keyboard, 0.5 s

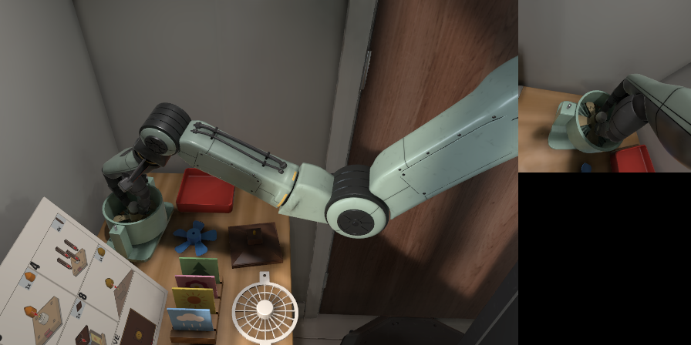R -273 591 585, -1 100 1, -85 -1 53, 15, tips 19 32 149, 20 80 150, 8 52 89, -13 48 80. Base. Camera 1426, 0 65 76, 100 0 0

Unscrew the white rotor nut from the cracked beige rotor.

> a1 r1 e34 j1
